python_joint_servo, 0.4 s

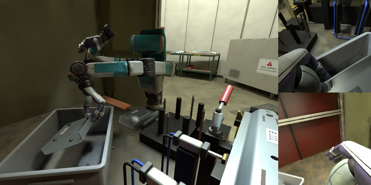R joints 108 43 -41 129 59 -114 118, 518 -136 433, 56 50 -66, 73 -67 11, 93, tips 15 -10 122, 21 103 119, 4 105 123, -13 105 119, -28 102 98. L joints 114 13 -101 49 75 -108 170, 740 202 166, 46 12 -88, 61 -76 22, 1, tips 16 -39 122, 21 -54 121, 4 -57 123, -12 -56 117, -28 -52 107. Torso joints 187. Camera 1002 696 468, -71 -62 -33, -65 76 -1
right.servo_j([1.890, 0.751, -0.709, 2.244, 1.030, -1.991, 2.058])
right.gripper.move(0.093)
right.move_thumb(0.015, -0.010, 0.122)
right.move_index(0.021, 0.103, 0.119)
right.move_middle(0.004, 0.105, 0.123)
right.move_ring(-0.013, 0.105, 0.119)
right.move_little(-0.028, 0.102, 0.098)
left.servo_j([1.988, 0.227, -1.770, 0.849, 1.302, -1.886, 2.965])
left.gripper.move(0.001)
left.move_thumb(0.016, -0.039, 0.122)
left.move_index(0.021, -0.054, 0.121)
left.move_middle(0.004, -0.057, 0.123)
left.move_ring(-0.012, -0.056, 0.117)
left.move_little(-0.028, -0.052, 0.107)
torso.move(0.187)

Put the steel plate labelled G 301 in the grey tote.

right.servo_j([1.906, 0.745, -0.704, 2.240, 1.039, -2.001, 2.059])
left.servo_j([1.901, 0.212, -1.764, 0.779, 1.330, -1.805, 2.984])
left.gripper.move(0.000)
left.move_thumb(0.023, -0.072, 0.101)
left.move_index(0.020, -0.045, 0.117)
left.move_middle(0.005, -0.047, 0.119)
left.move_ring(-0.011, -0.053, 0.116)
torso.move(0.183)
